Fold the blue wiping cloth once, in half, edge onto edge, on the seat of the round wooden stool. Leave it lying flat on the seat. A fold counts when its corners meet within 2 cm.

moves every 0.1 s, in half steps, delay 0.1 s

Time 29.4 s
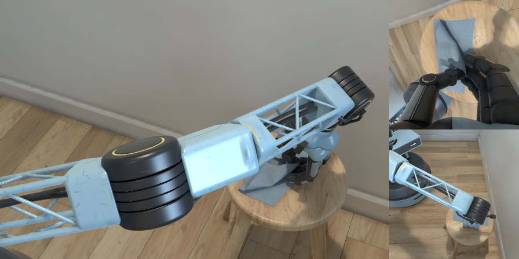C548 R555749454472594519577534446000t500512665i530530679m500528682r470530679e486659370

Ri500511500m500506498r500511500
Ri500511500m500507499r500511500
Ri500510500m500509499r500511500
Ri500507499m500510499
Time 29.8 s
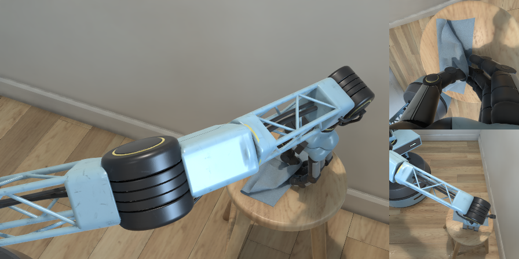C548 R555749454472594519577534446000t500516662i530543679m500536679r470543679e486659370

Rm500510499
Rm500509499
hold
hold
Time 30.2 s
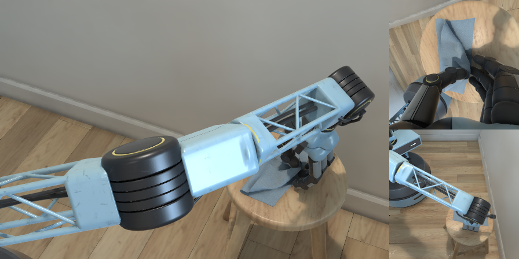C548 R555749454472594519577534446008t500516662i530550678m500547679r470550679e486659370

hold
hold
hold
hold
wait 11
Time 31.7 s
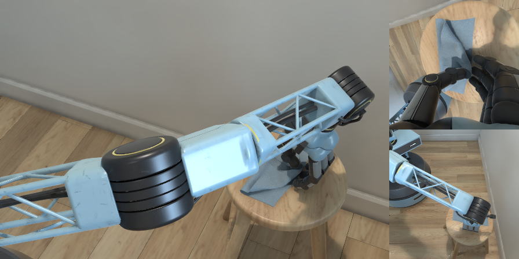C548 R555749454472594519577534446011t500516662i530550678m500550678r470550679e486659370

hold
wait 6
R502500499t500466514i500496500m500497500r500497500
Ri500493500m500493500r500493499
R505500496i500490500m500490500r500490499
